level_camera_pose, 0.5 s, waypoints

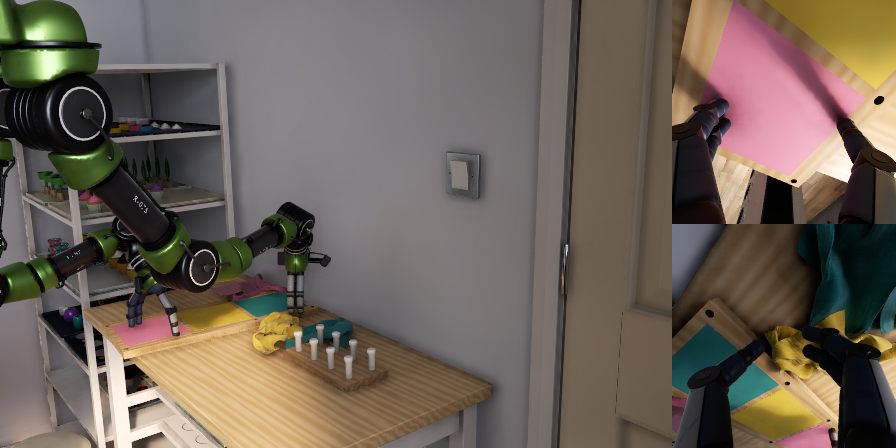R -112 545 1580, -3 100 -1, -1 -1 -100, 40, tips 0 -30 145, 12 28 146, -12 28 146. L -455 570 1524, 0 100 2, 85 1 -52, 120, tips 0 69 146, 12 -67 147, -12 -68 146. Base. Camera 1383, -1 21 98, 100 3 0
R472636645497600499499499400040t500500500i500500500m500500500 L386643631500600502585501448120t500500500i500500500m500500500 B500500500

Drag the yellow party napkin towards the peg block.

R470634643497600499511499401040 L386644631499600502585501448118t500498501m500501500
